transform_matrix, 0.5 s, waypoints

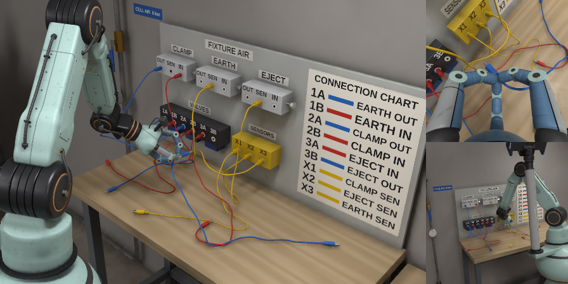R 469 99 166, 65 -48 -59, -74 -22 -64, 1, tips 0 -8 131, 10 4 133, -7 3 133. Base. Camera -397 -860 880, 64 61 -46, 69 -72 0
matrix: -0.178 -0.735 0.654 0.469 -0.850 -0.220 -0.479 0.099 0.496 -0.641 -0.585 0.166; gripper: 0.001; thumb: 0.000 -0.008 0.131; index: 0.010 0.004 0.133; middle: -0.007 0.003 0.133
base: 0.000 0.000 0.000

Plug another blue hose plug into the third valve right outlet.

matrix: 0.015 -0.686 0.727 0.521 -0.763 -0.477 -0.436 0.202 0.646 -0.549 -0.531 0.166; gripper: 0.000; thumb: 0.000 -0.003 0.128; index: 0.001 0.000 0.126; middle: 0.003 -0.002 0.126
